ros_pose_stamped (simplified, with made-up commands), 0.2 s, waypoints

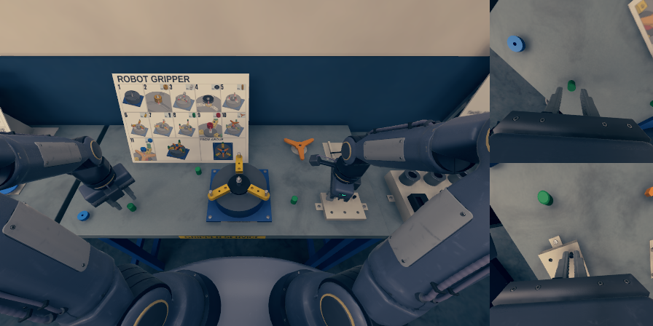R 355 -268 37, 0 0 -100, 96 -26 0, 9. L 326 354 60, 0 0 -100, 70 -71 0, 35. Base. Head 0 54. Camera 45 0 646, 58 0 -81, 0 -100 0
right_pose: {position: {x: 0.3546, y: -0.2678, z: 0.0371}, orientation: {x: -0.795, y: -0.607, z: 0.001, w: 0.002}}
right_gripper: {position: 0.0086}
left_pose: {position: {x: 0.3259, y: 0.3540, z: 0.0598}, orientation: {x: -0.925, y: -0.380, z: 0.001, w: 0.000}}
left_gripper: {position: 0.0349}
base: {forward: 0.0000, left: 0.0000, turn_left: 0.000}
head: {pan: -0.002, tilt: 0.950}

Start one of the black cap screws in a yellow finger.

right_pose: {position: {x: 0.3541, y: -0.2683, z: 0.0371}, orientation: {x: -0.798, y: -0.603, z: 0.000, w: 0.002}}
right_gripper: {position: 0.0004}
left_pose: {position: {x: 0.3260, y: 0.3539, z: 0.0598}, orientation: {x: -0.923, y: -0.384, z: -0.005, w: 0.002}}
